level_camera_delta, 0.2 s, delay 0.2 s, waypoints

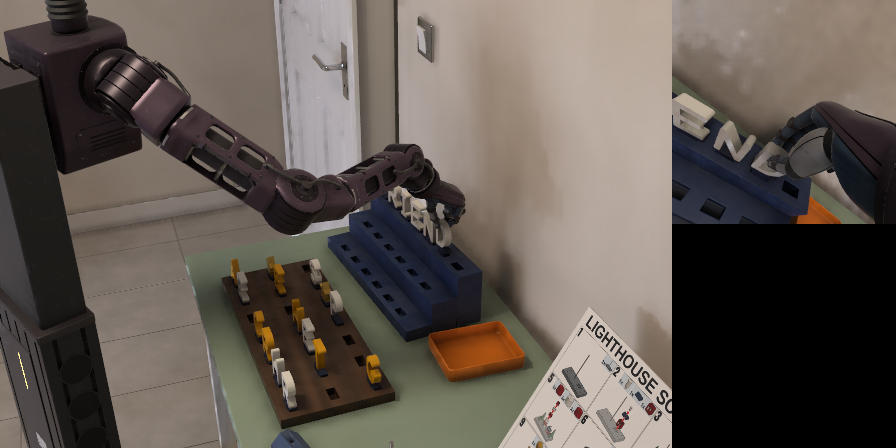R 173 877 1571, -2 99 14, 94 -3 35, 8, tips 14 29 105, 21 49 106, 6 50 104, -9 36 47, -18 35 43. Base. Camera 1063, -2 48 87, 100 4 0

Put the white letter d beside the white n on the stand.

R502510502500499499492t504522491i497488495m499491496r500500500l501499501 B500500500
